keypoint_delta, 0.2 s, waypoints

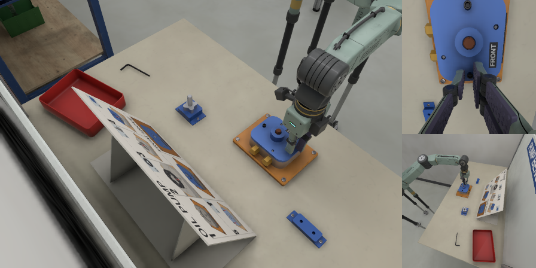R 222 689 447, 0 100 0, 78 0 63, 13. Base. Camera 766, -1 82 57, 100 1 0

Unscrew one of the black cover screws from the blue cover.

R499500501494500514507500484
